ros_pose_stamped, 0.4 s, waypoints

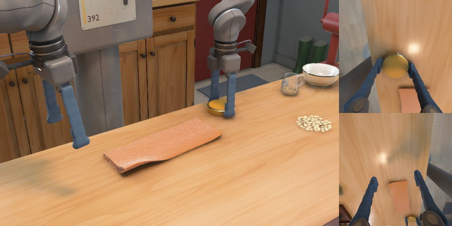R 402 -293 136, 0 8 -100, -100 3 0, 112. L 361 203 21, -1 0 -100, 96 -29 -1, 77. Camera 1115 -589 548, -70 55 -46, 62 78 -1
right_pose: {position: {x: 0.4017, y: -0.2926, z: 0.1357}, orientation: {x: -0.696, y: 0.717, z: 0.030, w: 0.030}}
right_gripper: {position: 0.1122}
left_pose: {position: {x: 0.3605, y: 0.2030, z: 0.0210}, orientation: {x: -0.802, y: -0.597, z: 0.003, w: 0.002}}
left_gripper: {position: 0.0773}

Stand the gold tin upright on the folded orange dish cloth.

left_pose: {position: {x: 0.3614, y: 0.1819, z: 0.0464}, orientation: {x: -0.802, y: -0.597, z: 0.001, w: 0.000}}
left_gripper: {position: 0.0674}
